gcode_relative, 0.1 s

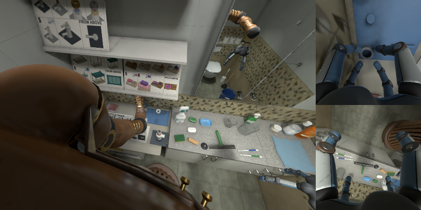R 389 -506 478, 0 0 -100, 0 100 0, 195, tips 0 -110 179, 109 0 179, 0 109 179, -109 0 179. L 605 578 56, 9 4 -99, -37 -92 -7, 62, tips 0 41 179, 40 0 179, 0 -40 179, -40 0 179. Base. Head 33 54. Camera 97 38 1122, 49 32 -81, 54 -84 0

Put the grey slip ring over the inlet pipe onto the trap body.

T2 G91 G1 X1.7 Y-0.1 Z-4.4 A0.0 B0.0 C0.0 S61.4
